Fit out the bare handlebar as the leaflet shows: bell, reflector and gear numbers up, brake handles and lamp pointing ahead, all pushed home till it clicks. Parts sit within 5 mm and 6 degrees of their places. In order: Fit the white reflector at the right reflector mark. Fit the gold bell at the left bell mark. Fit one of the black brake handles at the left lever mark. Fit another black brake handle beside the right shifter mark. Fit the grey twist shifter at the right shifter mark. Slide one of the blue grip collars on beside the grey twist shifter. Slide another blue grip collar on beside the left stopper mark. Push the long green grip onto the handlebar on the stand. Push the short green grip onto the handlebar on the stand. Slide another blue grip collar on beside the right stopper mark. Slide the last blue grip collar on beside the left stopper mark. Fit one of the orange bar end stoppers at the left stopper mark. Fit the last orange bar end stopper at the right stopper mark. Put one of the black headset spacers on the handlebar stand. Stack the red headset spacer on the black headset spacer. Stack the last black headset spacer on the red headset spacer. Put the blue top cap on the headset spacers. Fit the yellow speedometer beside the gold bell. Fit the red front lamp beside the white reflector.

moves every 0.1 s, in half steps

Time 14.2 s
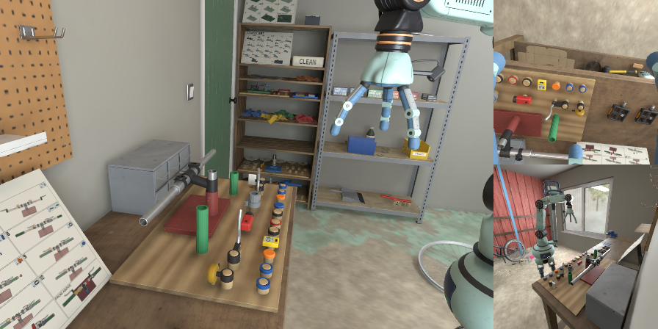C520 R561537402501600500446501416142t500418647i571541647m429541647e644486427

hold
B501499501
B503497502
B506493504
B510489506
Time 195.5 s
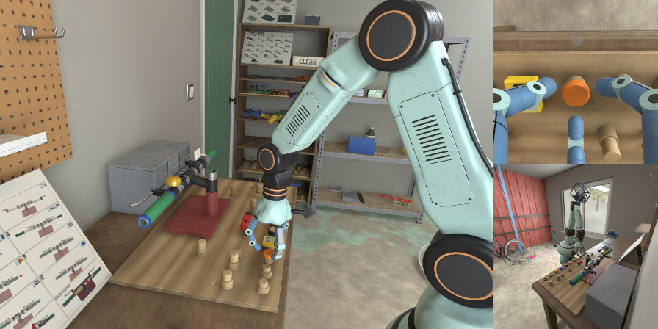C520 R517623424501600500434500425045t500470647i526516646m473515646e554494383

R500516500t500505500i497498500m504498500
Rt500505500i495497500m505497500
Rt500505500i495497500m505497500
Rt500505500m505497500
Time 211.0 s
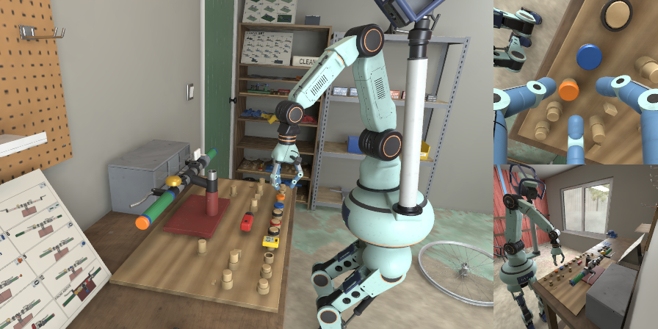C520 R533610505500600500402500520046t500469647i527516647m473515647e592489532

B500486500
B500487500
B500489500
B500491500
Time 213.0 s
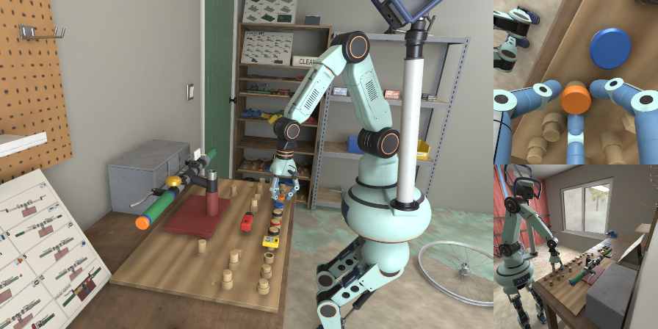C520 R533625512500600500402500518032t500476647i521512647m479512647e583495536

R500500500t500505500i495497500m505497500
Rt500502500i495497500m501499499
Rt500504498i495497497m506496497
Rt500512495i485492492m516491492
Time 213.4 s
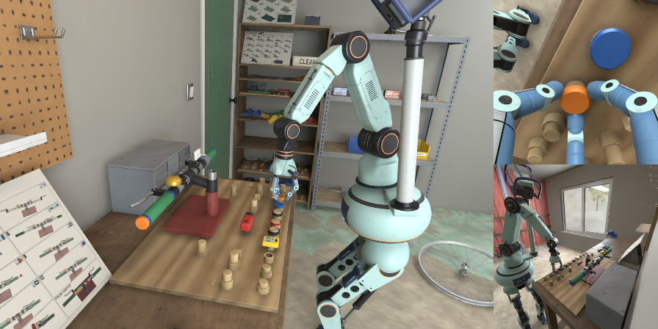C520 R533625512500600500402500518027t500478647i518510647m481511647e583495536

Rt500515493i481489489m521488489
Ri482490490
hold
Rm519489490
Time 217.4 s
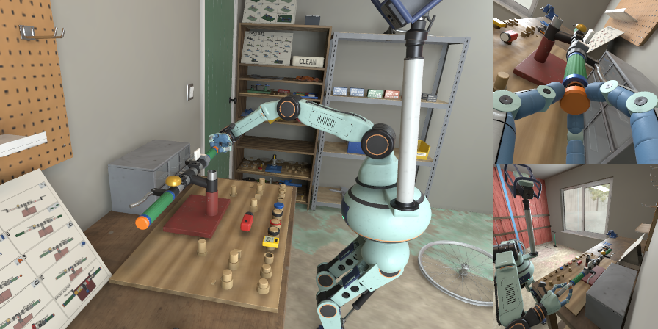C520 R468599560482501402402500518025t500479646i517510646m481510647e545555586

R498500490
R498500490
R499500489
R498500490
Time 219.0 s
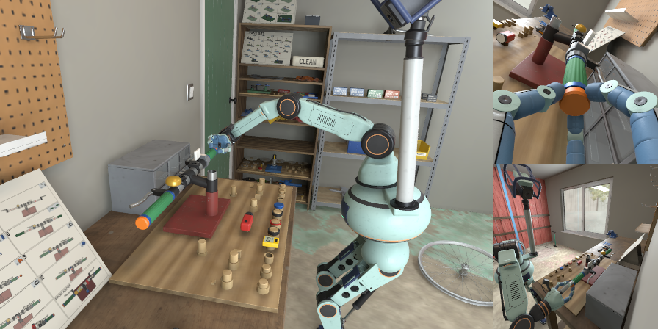C520 R467599555482501402402500518024t500479646i517510645m482510646e545553583

hold
hold
Ri470483479
hold
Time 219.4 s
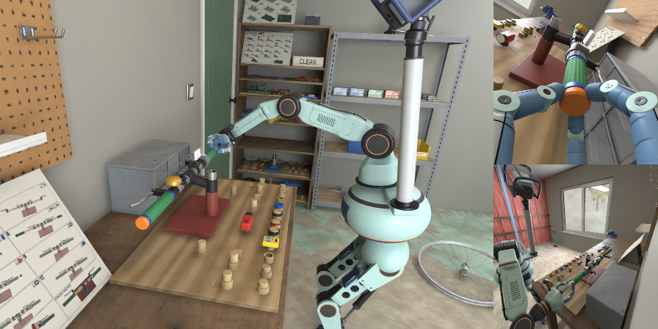C520 R467599555482501402402500518024t500480645i517509645m482510646e545553583

R495502478500498500500
Rt500519491i476486486m525485485
R496500480t500507497i491495496m509495496
R496500483t500499500i501500500m499500500
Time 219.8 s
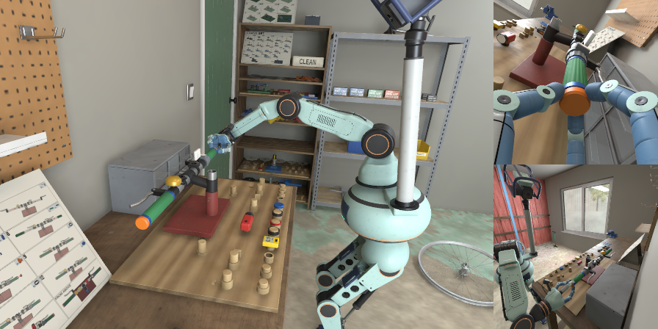C520 R467599555483501402402500517025t500479645i517510645m482511646e545553583

R498502487500500500500t500497500i502502500m498502500
R501502496500502500500t500495500i504502500m496502500
R502500510t500490500i510506500m491505500
R505498522t500490501i511506501
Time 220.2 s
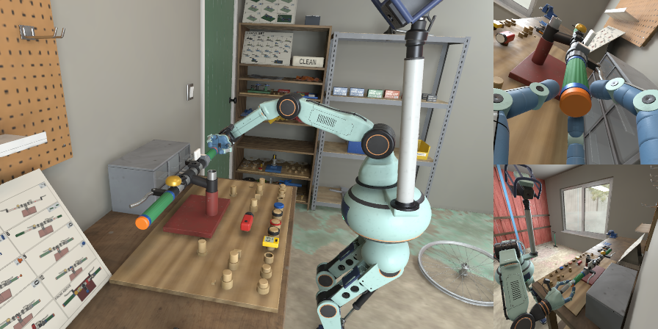C520 R467599555482501402402500518036t500473646i522512646m477513646e545553583

R514500533504500495500t500495501i507504501m494503501
R529502540510498488500
R557504535523494473500
R583508523536490457500i499500500
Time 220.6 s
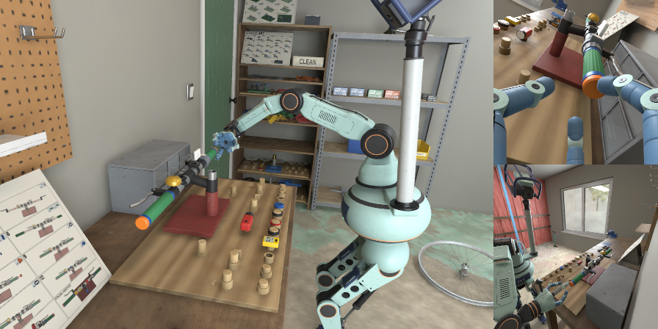C520 R474600562484511402402510517049t500468647i529516647m471516647e548547586

R598508502547488451500
R605508482556488450500
R606508465565488455500
R603508454569488462500
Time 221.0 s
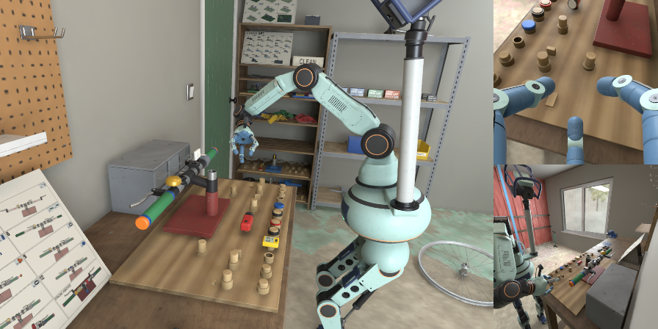C520 R497603560502551414409537520049t500468647i528516646m471516647e559522578

R599510443572486472500
R597514438574484481500
R596518437576484494500
R594522436576482507500
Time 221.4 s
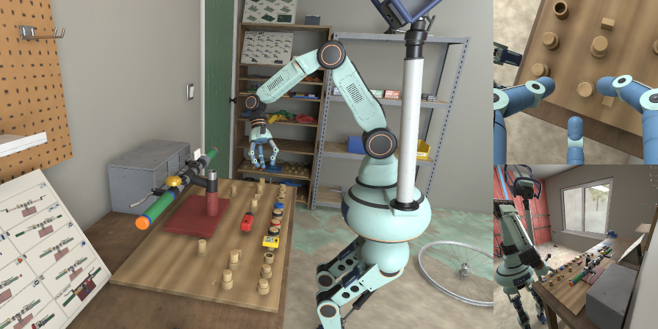C520 R521608547518589459411533532049t500468647i528516646m471516647e574501559

R594530439568476522500
R590534448558474531500
R568528463539478528500
R542520478523484519500
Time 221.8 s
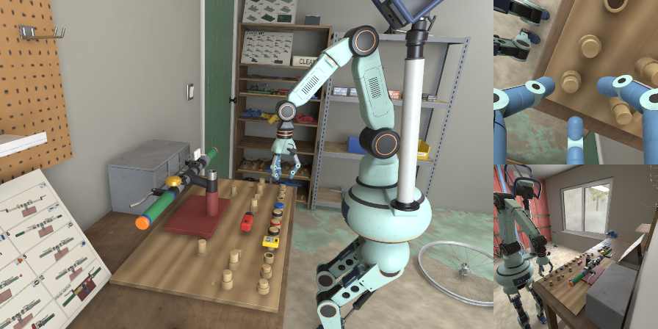C520 R537614538504600495403505525049t500468647i528516646m471516647e594489546

R519512490511492509500
hold
hold
hold
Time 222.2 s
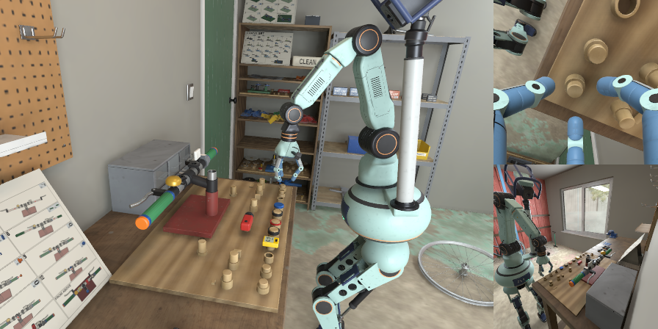C520 R539616537500600500402500522049t500468647i528516646m471516647e596488546

B500503500
B500507501
R500500497500498500500 B500513501
B501518501
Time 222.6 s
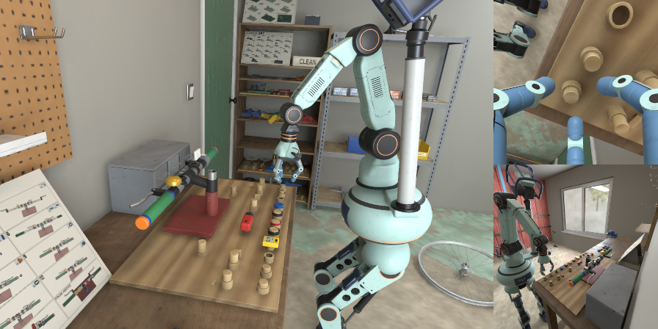C520 R538616533500600500402500521049t500468647i528516646m471516647e596488543

B501523502
B500526502
B500530502
B501532503
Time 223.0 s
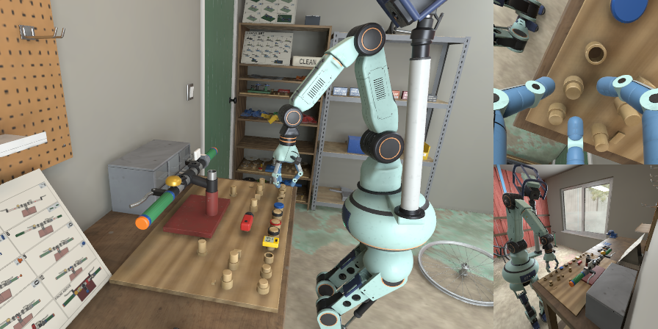C520 R536616521500600500402500520049t500468647i528516646m471516647e593488532

B501535503
B501536503
B501536503
B501535503
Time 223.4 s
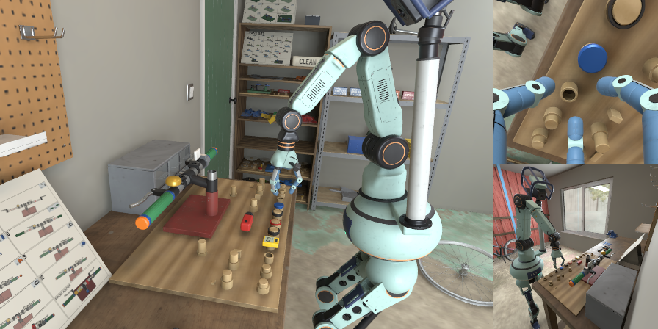C520 R532616504500600500402500519049t500468647i528516646m471516647e590488516

B500534503
B500533503
B501531503
B501527502
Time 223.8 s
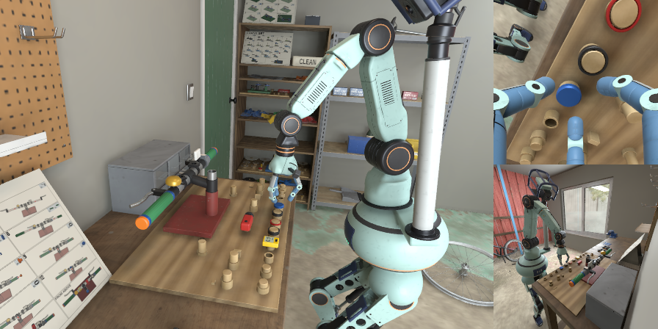C520 R530616490500600500402500518049t500468647i528516646m471516647e587488502

B501522502
B500518501
B500513501
B500509501
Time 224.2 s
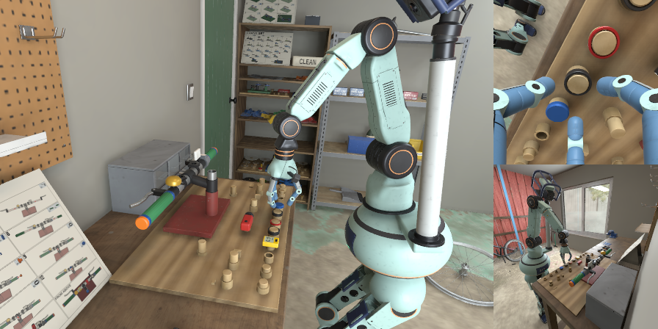C520 R528616482500600500402500518049t500468647i528516646m471516647e585488493

hold
hold
hold
hold
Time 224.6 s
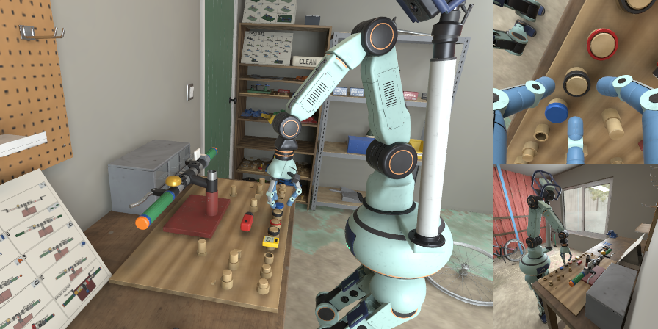C520 R528616482500600500402500518049t500468647i528516646m471516647e585488493

hold
R499516502
R497530503
R497540503
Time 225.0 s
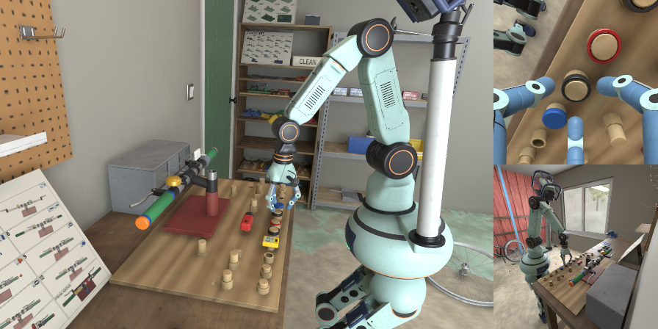C520 R528620483500600500402500518049t500468647i528516646m471516647e582489492

R499540502t500505500i496497500m505498500
R500530500
R500516500t500505500m505497500
Rt500505500i496498500m505497500
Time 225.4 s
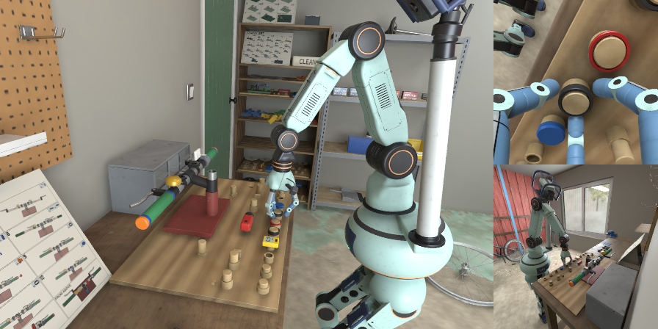C520 R528626483500600500402500518039t500473647i524514646m476514647e577492492

Rt500505500i496498500m505497500
R500500500t500505500i496498500m505497500
Rt500499500i496498500m501499499
Rt500503499i497498499m505497498
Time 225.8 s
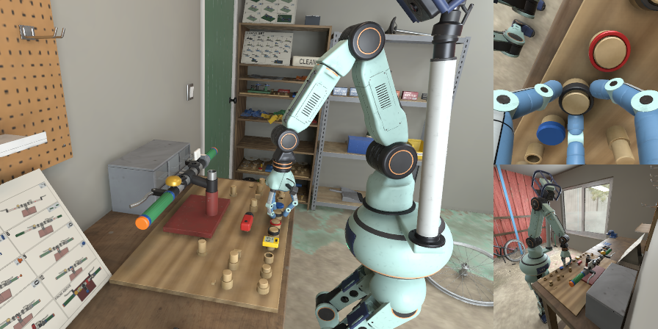C520 R528626483500600500402500518034t500475647i521512647m478512647e577492492

Rt500509496i490494495m512493494
Rt500513495i487492494m516491493
hold
Rt500511496
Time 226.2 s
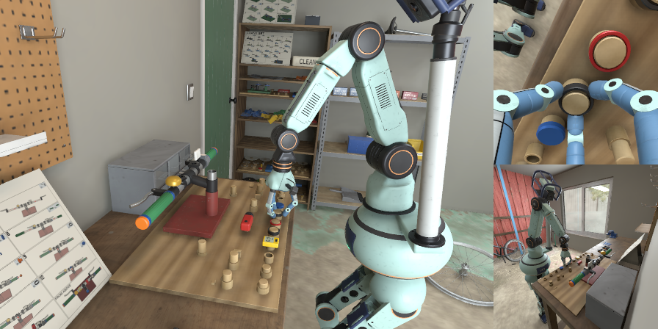C520 R528626483500600500402500518030t500477646i520512646m479512647e577492492

Ri488493494
R500498500
R500494500
R500486500
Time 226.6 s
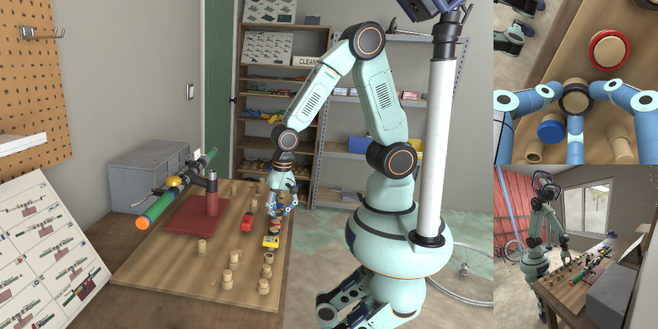C520 R528625483500600500402500518030t500477646i520512646m479512647e577491492

R496472499
R487458500
R469442500t500511495i487492494m516492493
R449428498t500511496i488493495m515492494
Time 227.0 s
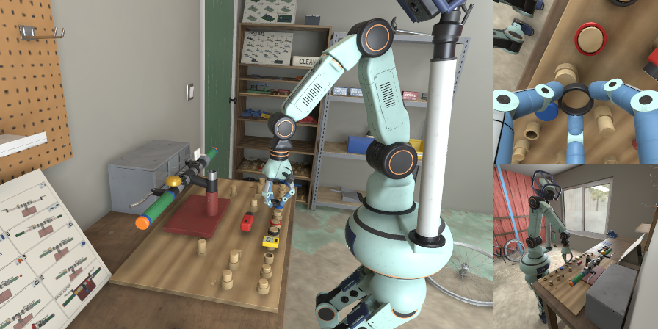C520 R523614483500600500402500518030t500477646i520512646m479512647e582489492

R430420498t500511495i487492494m515492493
R422418499t500513495i485491493m517490492
R413416500t500514494i483490491m519489490
R411422500t500515494i482489491m520489490
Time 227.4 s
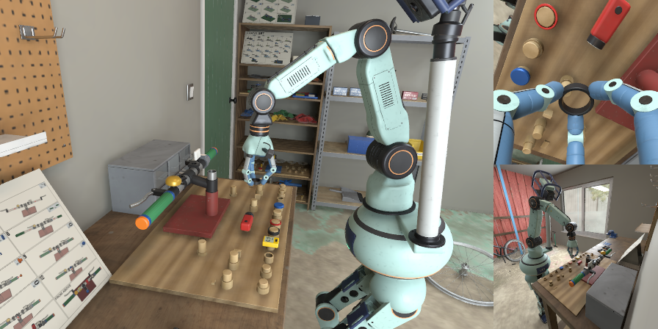C520 R505596482500600500402500518030t500478646i520512646m480511647e581490492

R405428500
R399438501i483489491
R395454500
R398470500
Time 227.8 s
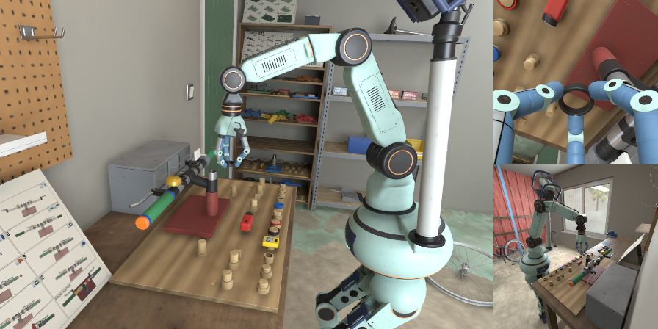C520 R483584482501600500402501518030t500478646i520512646m480512647e569496491

R422486499
R450496500
R476500500t500512495i486491493m517490492
Rt500510496i489492495m514492494
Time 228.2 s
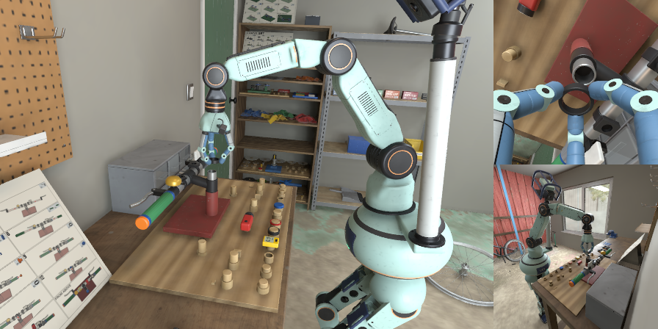C520 R474582483501600500402501518030t500478646i520512646m480512647e559502491

hold
hold
R498504496m514492493
R498510490
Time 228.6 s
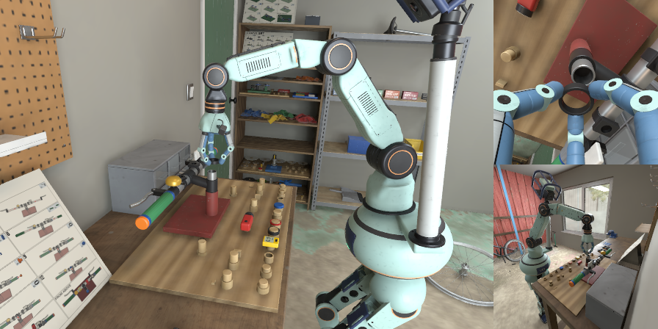C520 R474583482500600500402500518030t500478646i520512646m480512647e559503490

R496516486
R496518483
R497516485
R499510489
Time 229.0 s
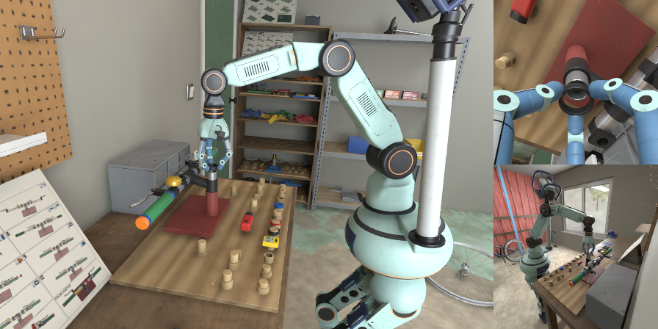C520 R473586479500600500402500518030t500477646i520511646m480512647e557504489

R500506494
R498502499
hold
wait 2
R500502500
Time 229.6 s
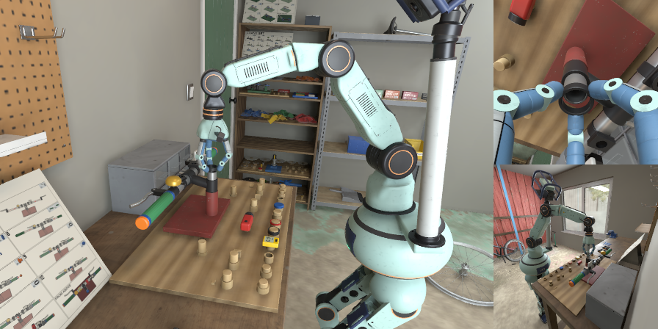C520 R473587478500600500402500518030t500477646i520511646m480512647e557504489

hold
R500506500
R500510500i487493494
R502510501
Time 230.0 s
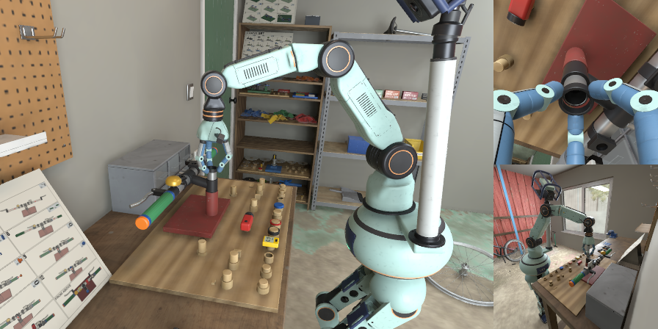C520 R473588478500600500402500518030t500477646i520511646m480512647e557504489

R502510501
R500510500
R498512499
R500512500
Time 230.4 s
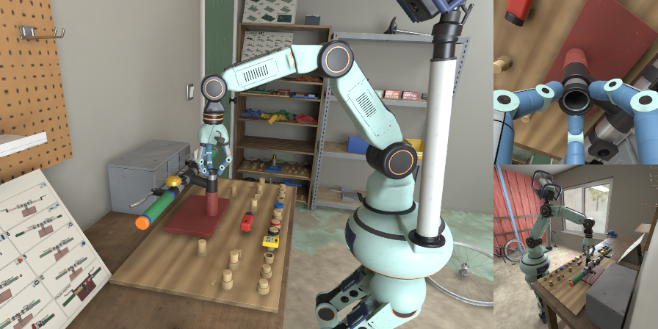C520 R473591478500600500402500518030t500477646i520512646m480512647e556505489

R500512500
R500510500
R500510500t500508497i491494496m511494496
R500512500t500503499i497498499m504498499
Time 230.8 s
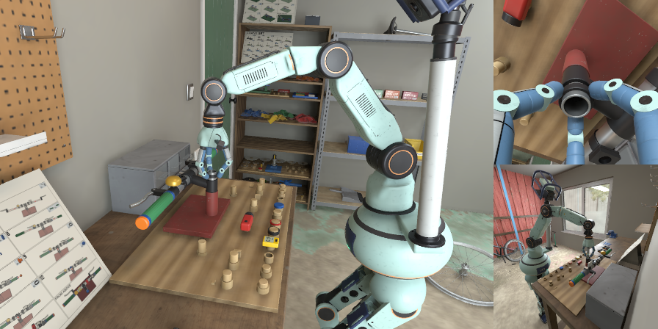C520 R473593478500600500402500518030t500477646i520512646m479512647e556505489

R500510500t500499500i501501500m499500500
R500506500t500497500i503502500m497501500
R500504500t500495500i504502500m496502500
Rt500491500i508504500m493505499
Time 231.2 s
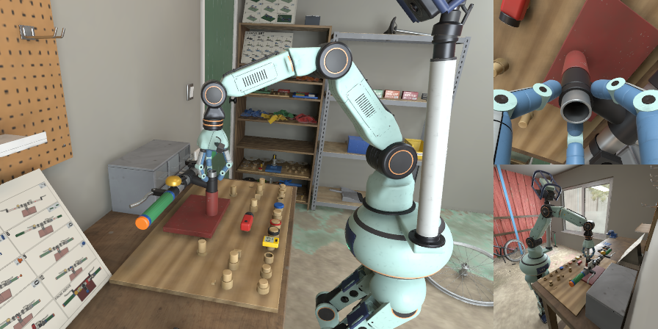C520 R473595478500600500402500518037t500474647i523514646m477513647e555505489

Rt500493500i505503500m495504499
R500500500
hold
hold
R500496500
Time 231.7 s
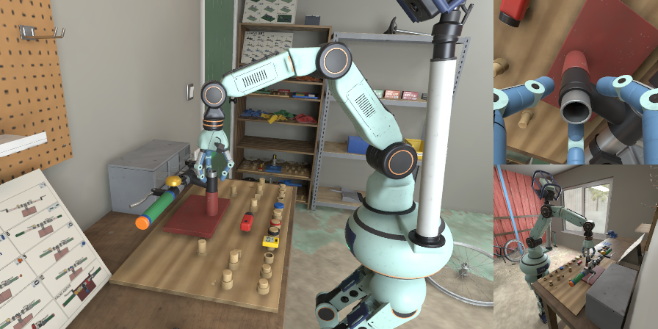C520 R473595478500600500402500518049t500467647i528516646m472517646e555505489

R500488500
R503470500
R513454498
R538456493
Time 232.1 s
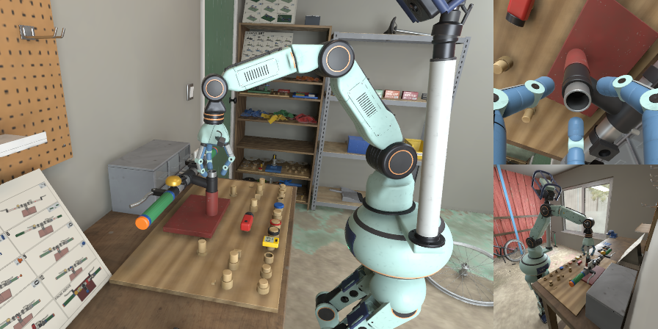C520 R473590478500600500402500518049t500467647i528516646m472517646e558503489

R563472488
R584502485
R599530482
R601550481
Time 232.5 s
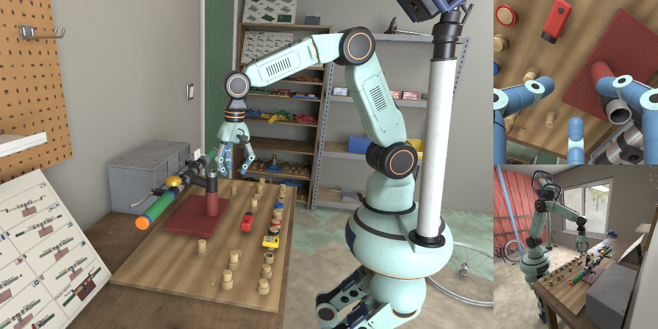C520 R491588475500600500402500518049t500467647i528516646m472517646e572494489

R598564481
R589572482
R585576483
R581576485
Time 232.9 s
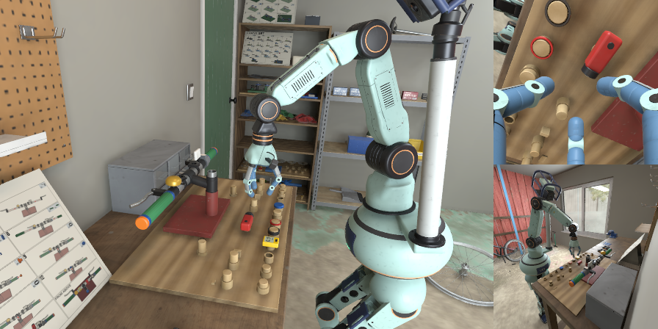C520 R510602471500600500402500518049t500467647i528516646m472517646e580490489

R573572486
R554556489498502499500
R535538493
R517518499
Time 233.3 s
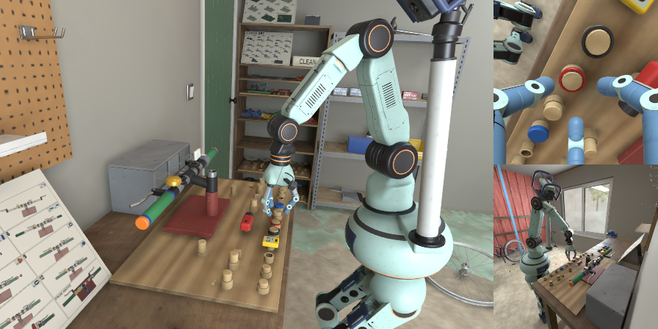C520 R524616468500600500402500519049t500467647i528516646m472517646e581490488

hold
hold
hold
R500516500
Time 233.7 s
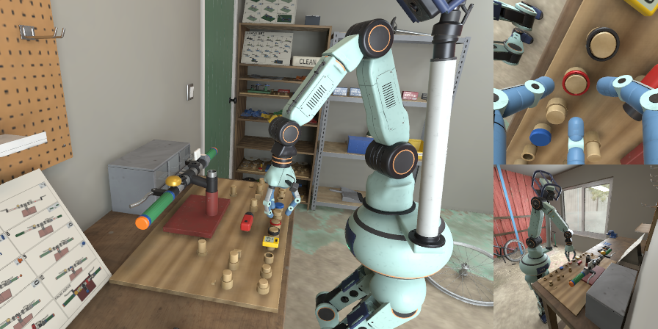C520 R525617468500600500402500519049t500467647i528516646m472517646e581490488

R500532500
R498540499
R498540499t500505500i496497500m503498500
R500530500
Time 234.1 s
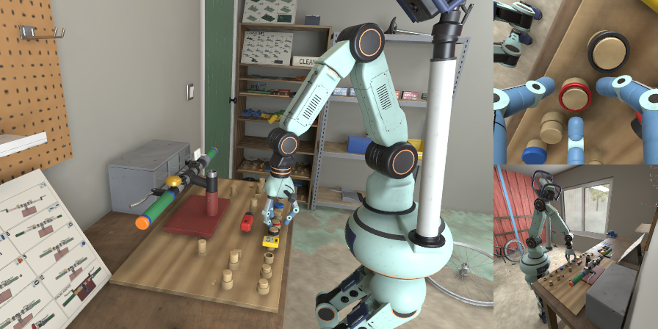C520 R525625468501600500402501518048t500468647i527516646m472516646e574493487

R502514501t500505500m503498500
R502506501t500505500i496498500m503498500
Rt500505500i496498500m503498500
Rt500505500i496498500m503498500
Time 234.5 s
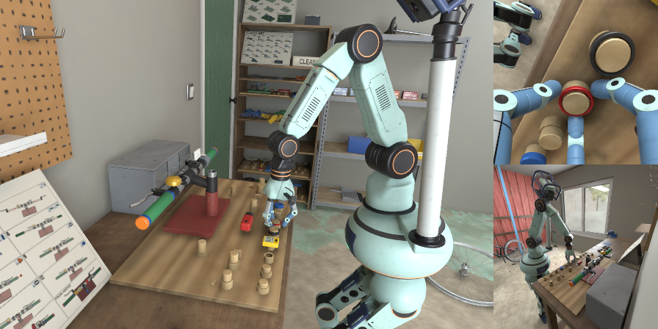C520 R525627469500600500402500519036t500475647i522513646m476514646e573494486

Rt500505500i496498500m503498500
Rt500501500i499499500m501499500
Rt500505498i493496497m507496498
Rt500511495i486492493m514492494
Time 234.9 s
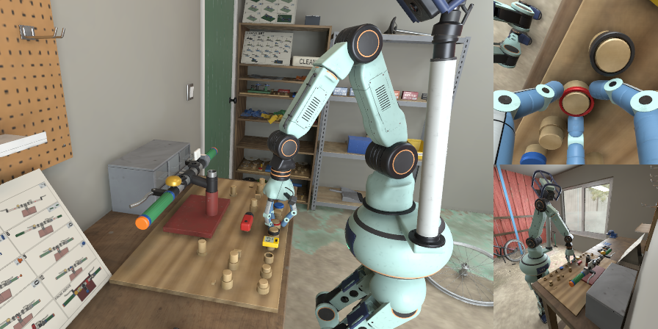C520 R525627468500600500402500519032t500478647i520512646m477513647e573494486

Rt500515493i481489490m519489491
Rm519489490
Ri482491491
Ri482492491
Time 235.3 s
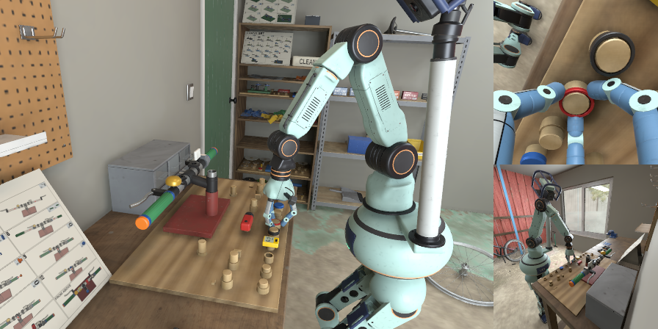C520 R525627468500600500402500519029t500479646i520510646m478512646e573494486

R500494500m518490491
R497486500
R493472502
R483456504
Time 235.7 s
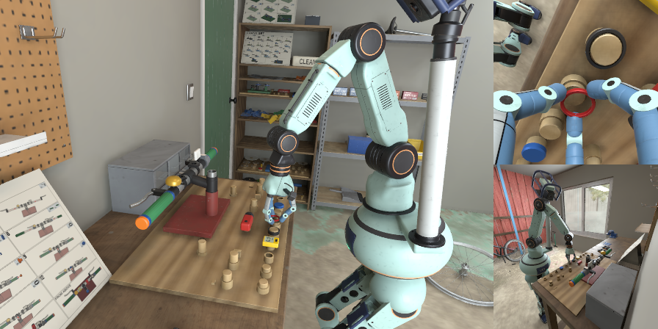C520 R524622469500600500402500519028t500481645i520510646m477511646e575493487

R464436509
R444424513t500511495i481494491m520492491
R428414517
R419412521
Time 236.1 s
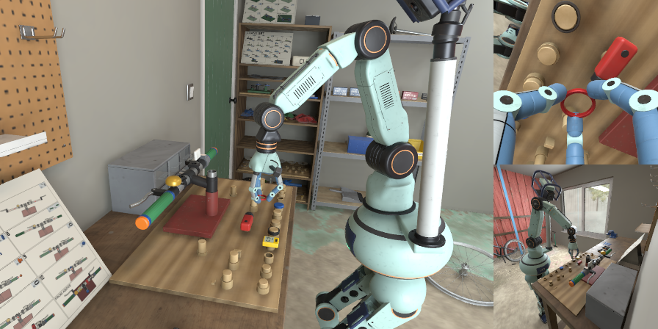C520 R511605472500600500402500518028t500481645i520510646m477512646e579491489

R414414524
R411420524i480495491
R405426524
R399438526
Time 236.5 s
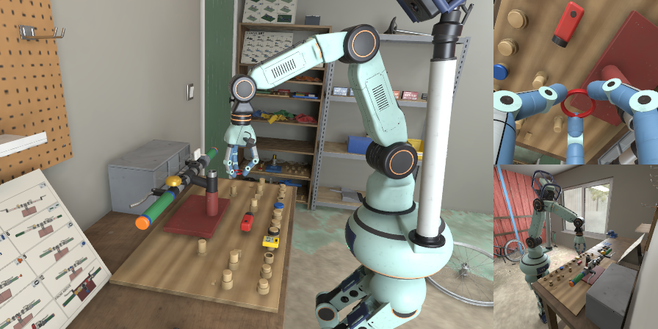C520 R491588477501600499402501518028t500482645i519511646m477513646e573494490

R396460527
R401480523
R423494519t500509496i480495491m521492490
R451504511
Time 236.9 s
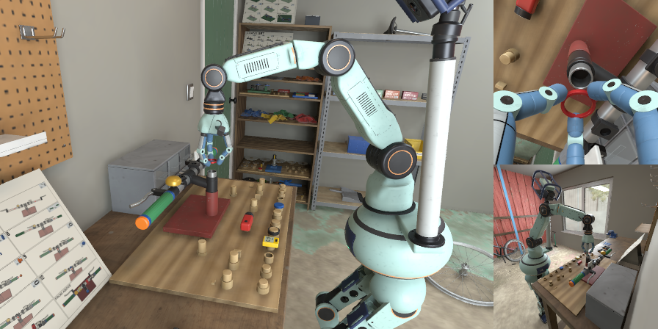C520 R473584482501600499402501518029t500482645i519511646m477513646e558503490

R475506505t500506498i483497493m519493492
Rt500507497i482496492m519492491
Rm520492491
Rm521492490
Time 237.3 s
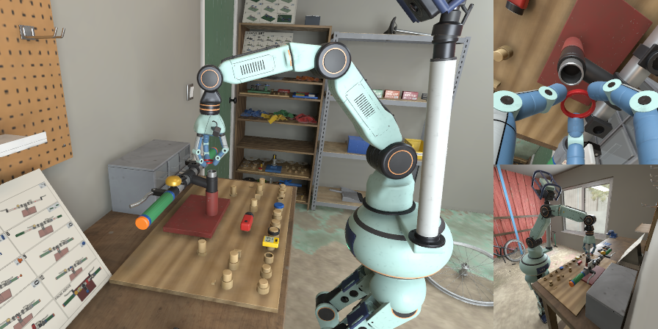C520 R470584482501600500402501518029t500481645i519511646m477513646e555505490

R501500498
R504504495
R508508491502500501500t500507497i481496492m520492491
R513512485502500504500
